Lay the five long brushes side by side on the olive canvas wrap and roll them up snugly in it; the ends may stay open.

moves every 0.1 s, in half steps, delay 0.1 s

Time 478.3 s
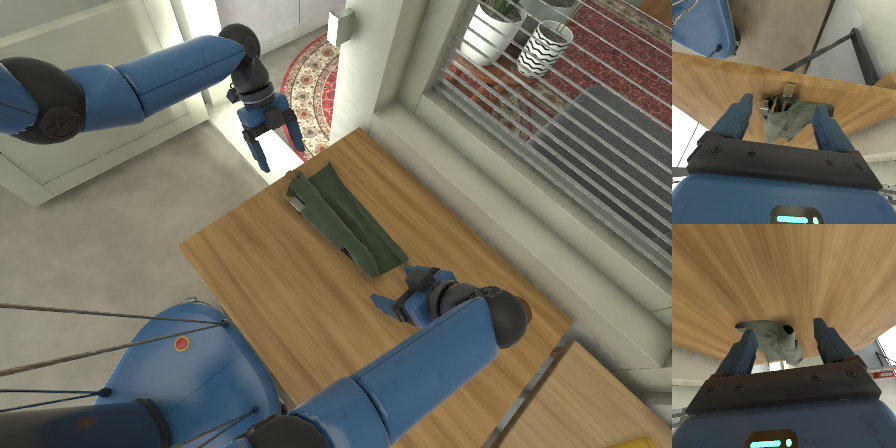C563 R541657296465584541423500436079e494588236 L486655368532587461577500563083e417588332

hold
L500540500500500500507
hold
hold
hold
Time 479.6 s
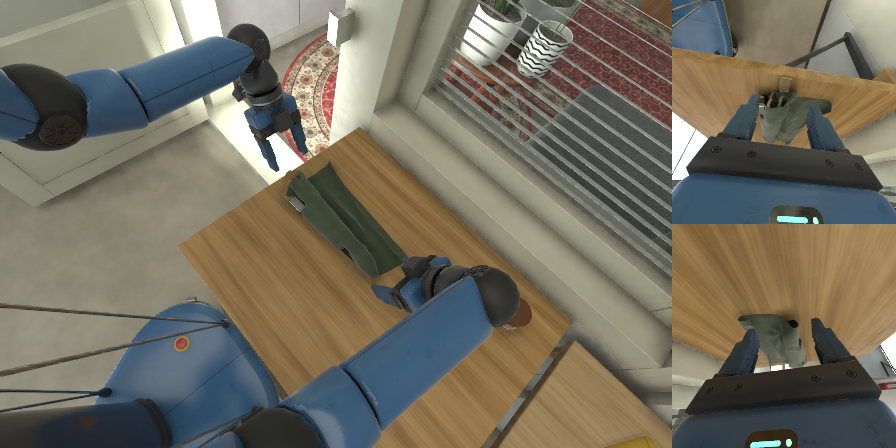C563 R541655301472589535423502436066e492589237 L490653366528591469577498563059e419588330

R498530544485502479489 L546532488522498511491
R497534546483502478500 L551534486524498510500
R501536548485504477492 L553538486525498508492
R498540549487504478500 L551542486525498508500
R496542548487504478494 L549546485522498509495
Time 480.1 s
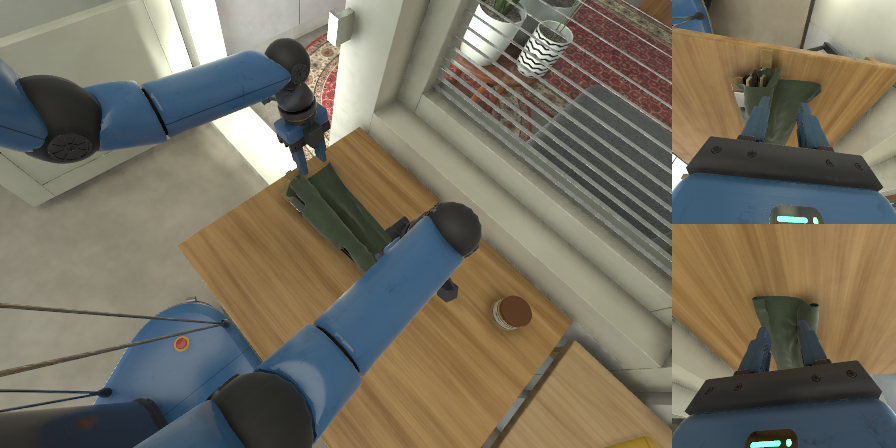C563 R540653313492597522422508438040e488588245 L503652363520597490577491564039e425587325

R497546546488504480500 L546548486520498508500
R498550542490504483497 L542550486519498505497
R499554534492504486500 L534554490516498504500
R498556527494504489500 L528556494512498503500
R497556518495502491500 L521556495508498501500
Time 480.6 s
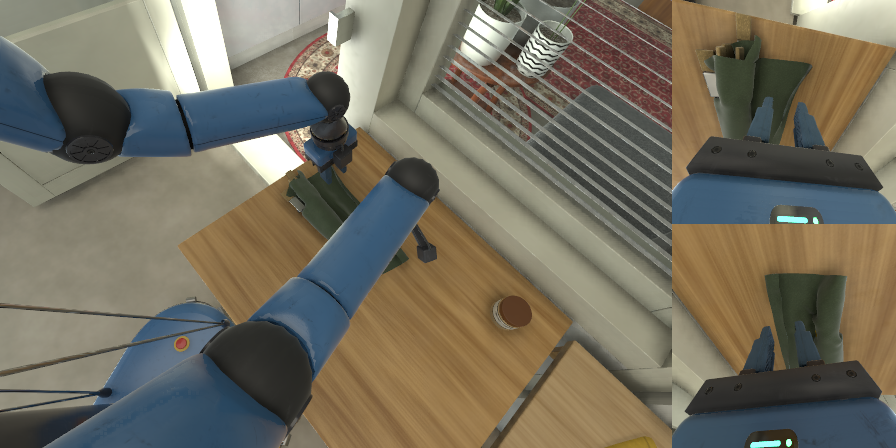C563 R540656325509599512422515439031e488584255 L515655359514599507576485563031e435583322

R499554513498500495500 L515556495
R501554509 L508556497502500501500
R500550506501500498503 L504552500502500501503
R499546502
hold
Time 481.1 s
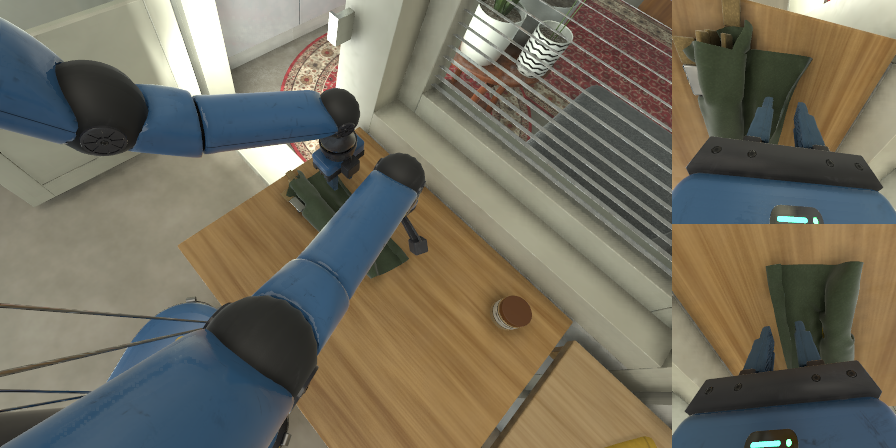C563 R540660328513599511422516440032e489581260 L518659358513599511576483563031e441579322

R500538500500500500496
L498540499500500500503
L500540500500500500496
R500540500500500500506
L500538500
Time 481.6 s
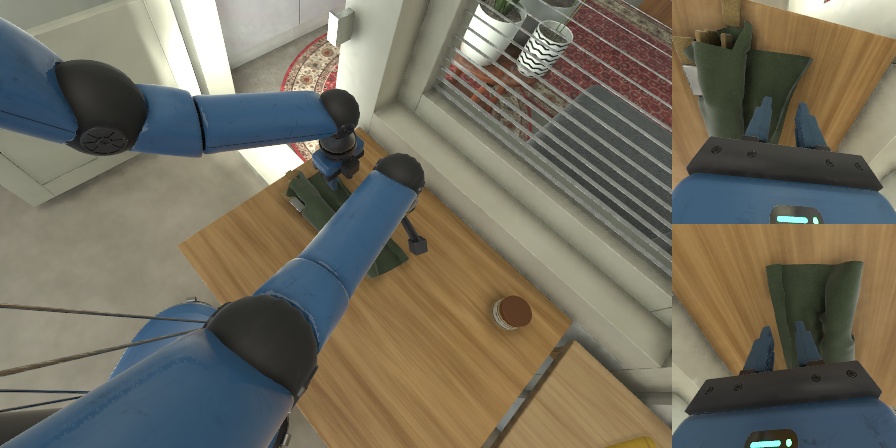C563 R540660328513599511422516440030e489581260 L518659358513599511576483563034e441579322

hold
hold
hold
R502550501495500507500 L502548501503506499493
R504560501491500512503 L503556503503510497491
R506562502 L505560504501508498500
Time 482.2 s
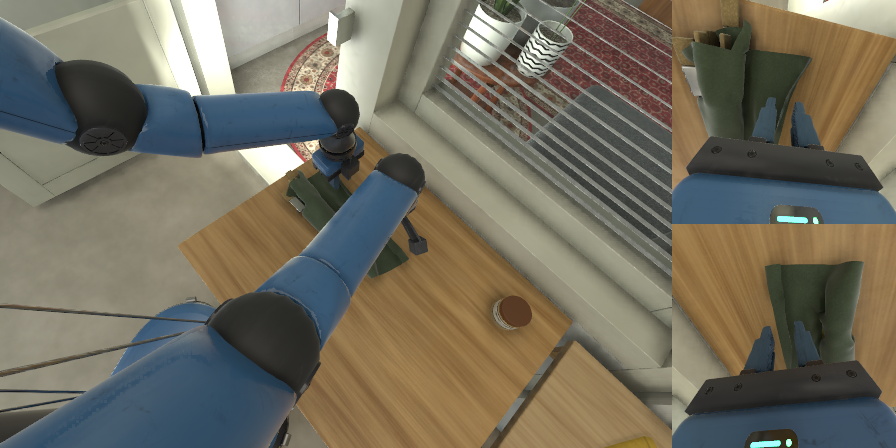C563 R540661328511599509422514439030e491579262 L518660358514598511577482561023e441579322

R502562501 L505560504
R500560500 L502558501
R499554502500500500503 L498554499501500498492
R500548500500500500495 L496548499
L496544499500500500486
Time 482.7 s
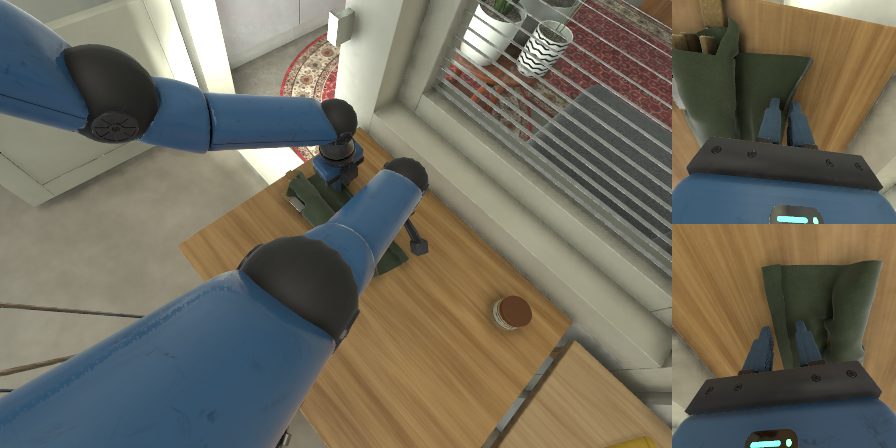C563 R541667328507600507421510439033e497570270 L518665359515598511579481558013e445576324

R500540500 L498544499
L500544500
hold
hold
hold
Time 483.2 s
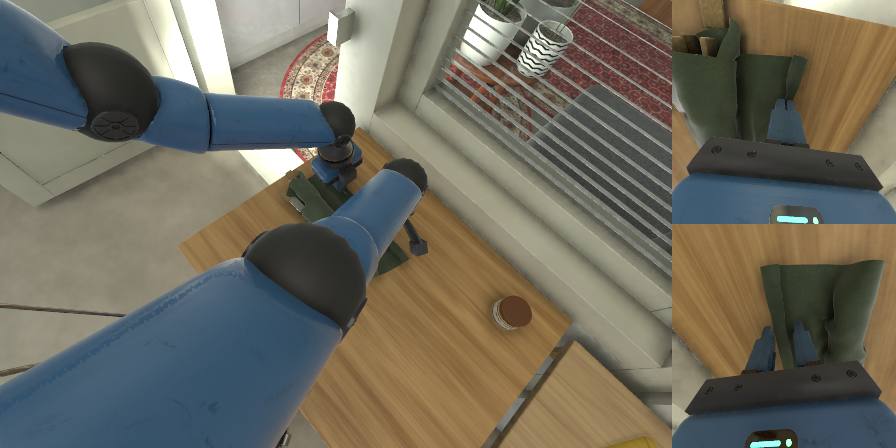C563 R541667328508599507421510439028e498568271 L518666359515598511579481558001e445575324

hold
R500542500
hold
R500542500
hold
hold
